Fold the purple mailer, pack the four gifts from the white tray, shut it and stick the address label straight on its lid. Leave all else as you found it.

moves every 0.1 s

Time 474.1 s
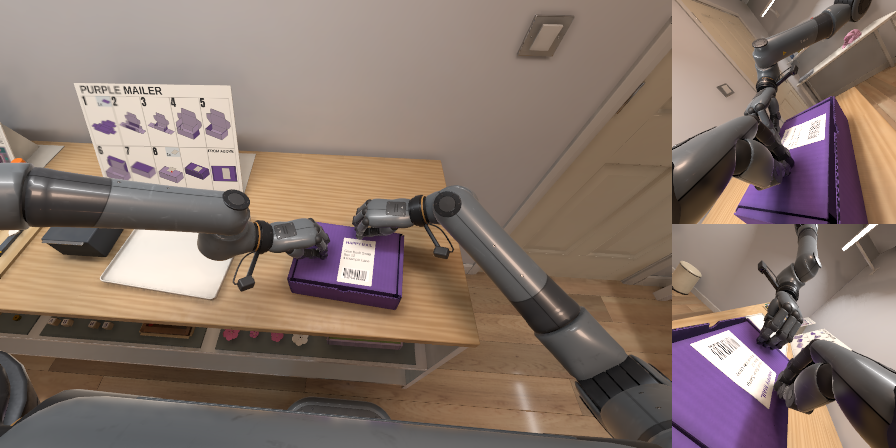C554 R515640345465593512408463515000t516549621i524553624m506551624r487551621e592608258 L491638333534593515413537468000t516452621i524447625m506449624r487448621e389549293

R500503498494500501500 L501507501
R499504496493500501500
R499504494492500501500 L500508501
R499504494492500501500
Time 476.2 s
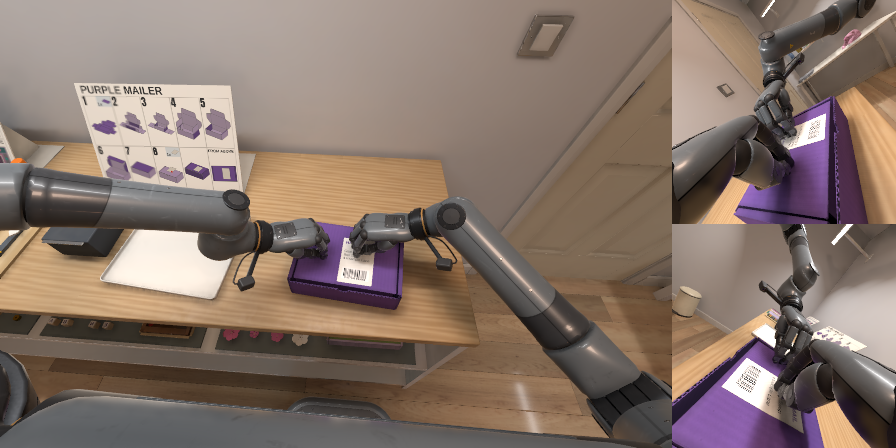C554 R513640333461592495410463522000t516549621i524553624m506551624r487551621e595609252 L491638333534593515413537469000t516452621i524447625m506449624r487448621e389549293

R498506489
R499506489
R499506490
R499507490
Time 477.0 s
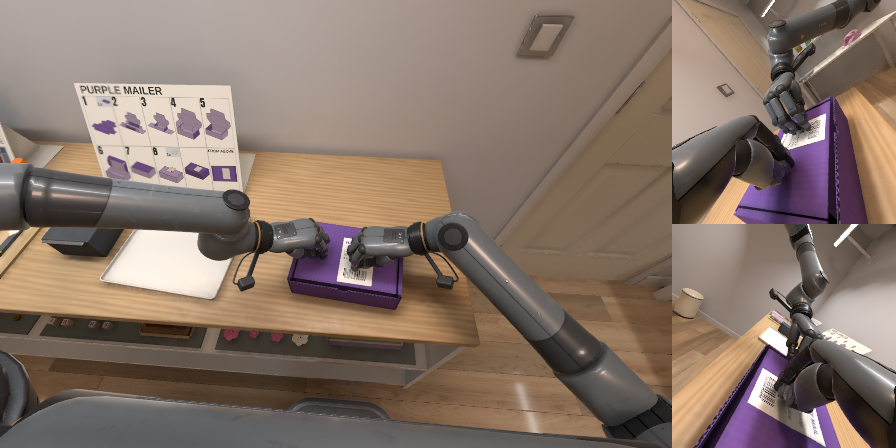C554 R511640324461592495410463522000t516549621i524553624m506551624r487551621e596609246 L491638333534593515413537469000t516452621i524447625m506449624r487448621e389549293

R499506490
R498506490
R499506490
hold
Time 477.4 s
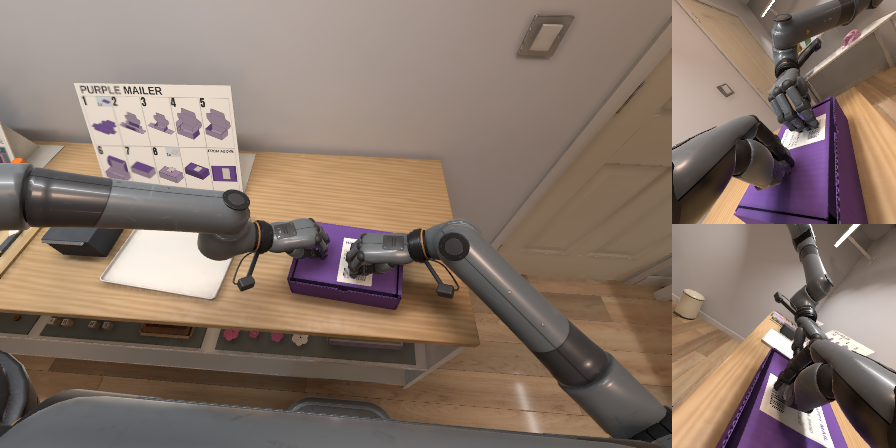C554 R511641320461592494410463522000t516549621i524553624m506551624r487551621e597609243 L491638333534593515413537469000t516452621i524447625m506449624r487448621e389549293

R500506498
hold
hold
R500498499 L500499501
R500489499 L500491501
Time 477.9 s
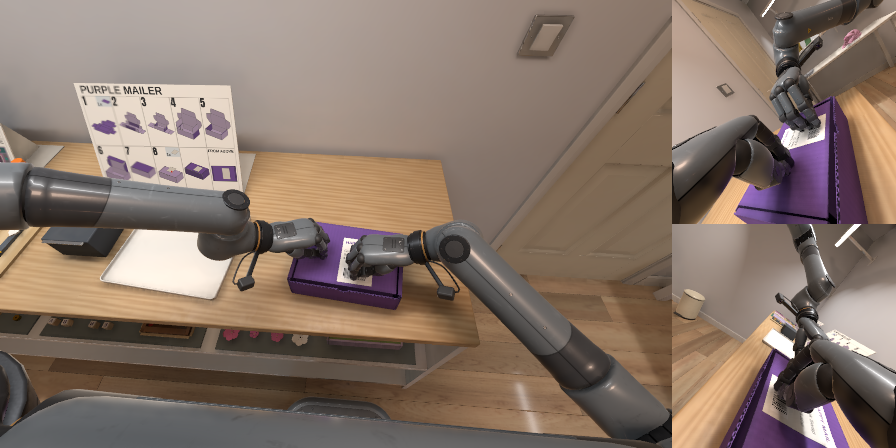C554 R511640319462592494409464522000t516549621i524553624m506551624r487551621e598609242 L491638333534593515413537468000t516452621i524447625m506449624r487448621e389548292

R500481501 L501483501
R500480500499500500500 L501480499t507470482m500511494
R500487499 L500487498
R500496499 L500496500
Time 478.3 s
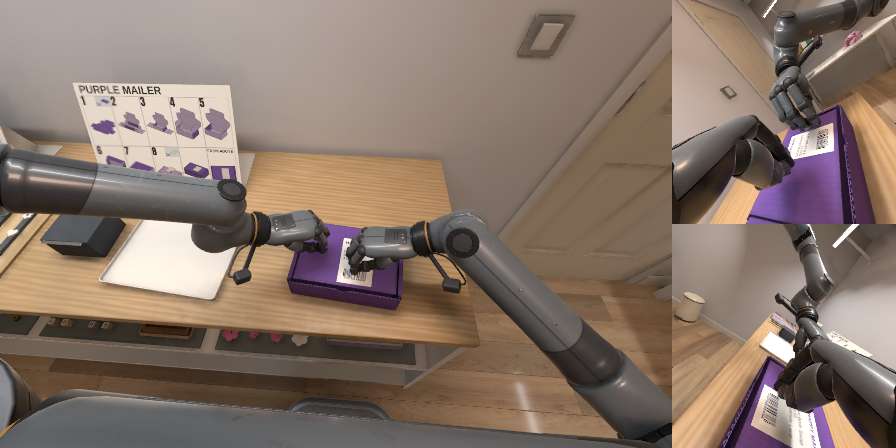C554 R511633319462592493409464523000t516549621i524553624m506551624r487551621e599608243 L491631333534593515413537468000t516452621i524447625m506449624r487448621e389542292

hold
hold
hold
hold
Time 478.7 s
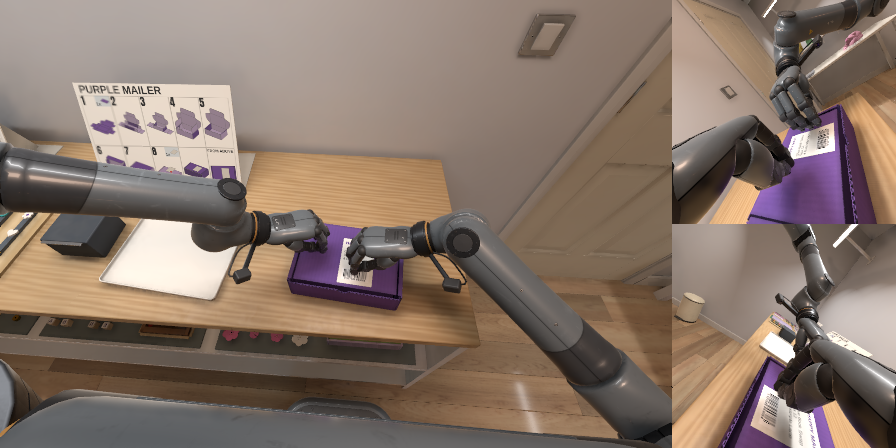C554 R511633319462592492409464523000t516549621i524553624m506551624r487551621e599608243 L491631333534593514413537468000t516453621i524447625m506449624r487448621e389542291

L500500498
L500500498
L500500499
hold
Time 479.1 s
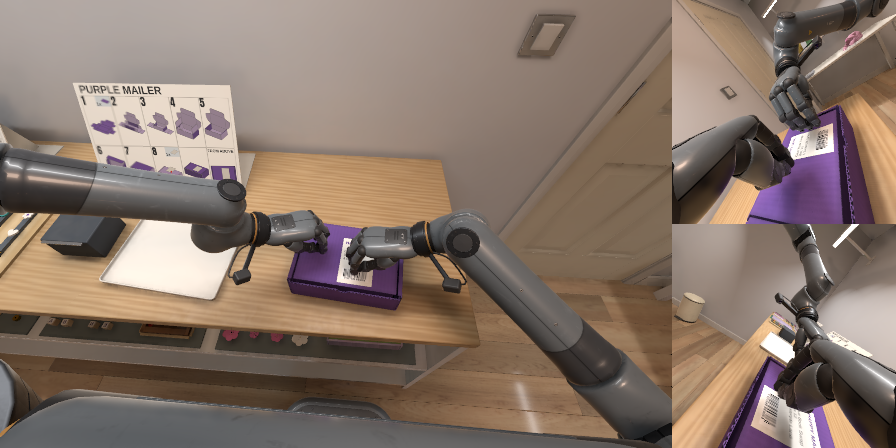C554 R511633319462592492409464523000t516549621i524553624m506551624r487551621e599608243 L491631333534593515413537468000t516453621i524447625m506449624r487448621e389542291

hold
Re506494503
Re516484509
Re522476514
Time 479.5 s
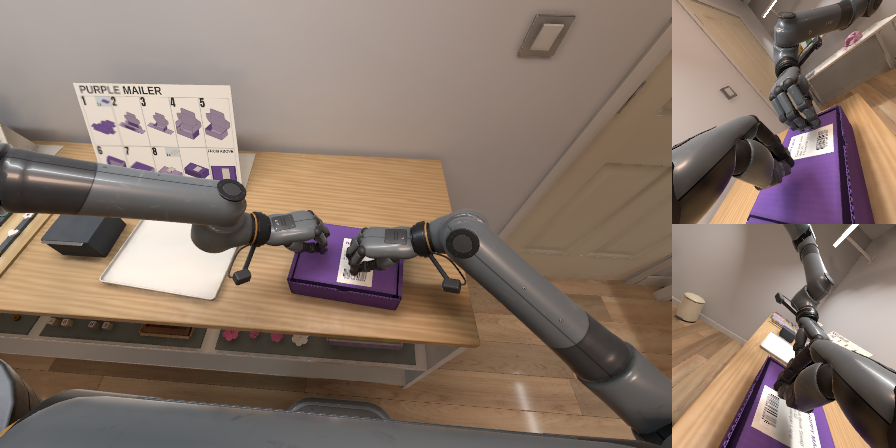C554 R511633319462592492409464523000t516549621i524553624m506551624r487551621e602605245 L491631333534593515413537468000t516453621i524447625m506449624r487448621e389542292

Re522473516
Re520472516
R501499499e518472515 L499499500i498521489
R508493495501502501500t504515492i499490496m500500499r499510503e518475501 L492494497501499499500t504483492i499510496m500500499r499491502
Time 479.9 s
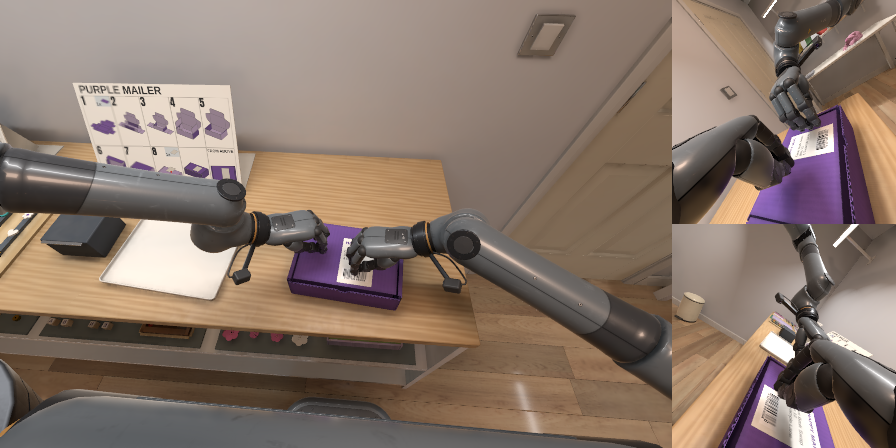C554 R511633319462592492409464523000t516549621i524553624m506551624r487551621e611593251 L491631333534593515413537468000t516453621i524447625m506449624r487448621e389542291

R517485490502504502500t501478505i502521504m500528504r498527505 L483486494501498498500t501520505i502479504m500472504r498474505
R522481486502506503500t498449504i504540502m500546503r496547501 L478481492501497498500t500549504i504455501m500454503r496454501
R523481485502506502500t497442502i504547499m500547500 L477480491501497497500t498556501i504456500m500452500r497462499
R524481486502506502500t501457496i503533495r498522497 L477481492501497497500t501542496i503467495m500471497r498477497e479499461
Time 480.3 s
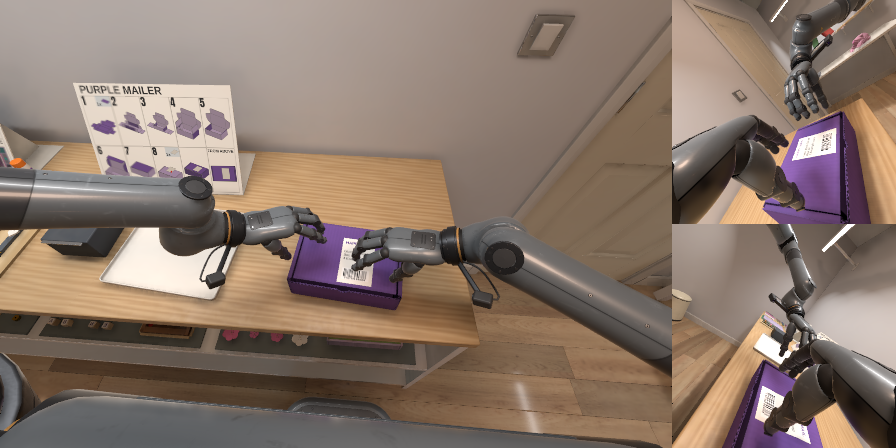C554 R520625313458591499413461529081t514499625i528596626m506598627r483597624e619583242 L481623330537591518416541465081t515500625i528404626m506402627r483403624e381539280

R524482488502506503500m500514497r499513497 L477482494501497497500m500486496r499486496
R523482488502505503500 L478482494501497498500m500494498
R523483488501505502500m500503499 L478483494501497498500
R519486490501504501500i500501500 L483486495501498498500m500499500r500499500
